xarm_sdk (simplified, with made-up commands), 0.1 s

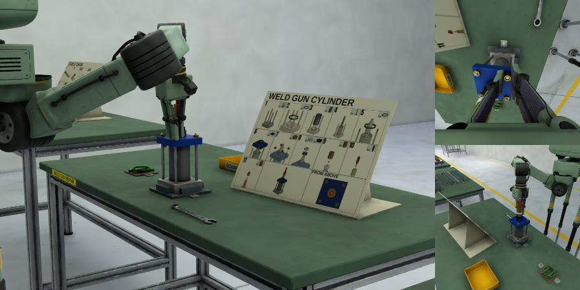R 631 23 175, 10 10 -99, -99 -6 -11, 13. Base. Camera -196 -1355 408, 56 81 -17, 82 -57 0
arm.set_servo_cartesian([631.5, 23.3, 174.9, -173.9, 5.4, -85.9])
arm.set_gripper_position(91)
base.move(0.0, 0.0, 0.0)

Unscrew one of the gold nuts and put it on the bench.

arm.set_servo_cartesian([634.9, 24.6, 174.9, -171.6, 1.6, -57.7])
arm.set_gripper_position(70)
base.move(0.0, -0.1, 0.0)
